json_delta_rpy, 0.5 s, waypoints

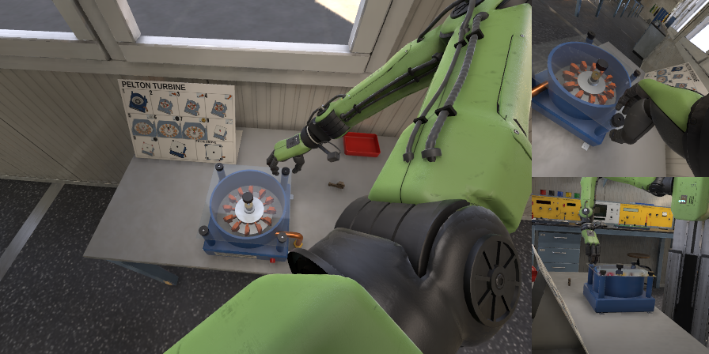R 385 -333 175, 0 -3 -100, 63 78 -2, 40, tips 15 20 124, 24 74 125, 6 74 125, -10 40 66. Base. Head -37 57. Camera 105 -43 758, 43 -33 -84, -61 -80 0

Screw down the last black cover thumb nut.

{"arm": {"position": {"x": 0.3, "y": 0.4, "z": 2.5}, "rotation": {"roll": -4.8, "pitch": 1.7, "yaw": 26.5}, "grip": 0.42, "thumb": {"thumb_x": 0.1, "thumb_y": 0.1, "thumb_z": 0.0}, "index": {"index_x": 0.0, "index_y": 0.1, "index_z": 0.0}, "middle": {"middle_x": 0.0, "middle_y": 0.1, "middle_z": 0.0}, "ring": {"ring_x": -0.2, "ring_y": -0.1, "ring_z": -0.8}}, "base": {"forward": -0.2, "left": 0.0, "turn_left": 0.0}}
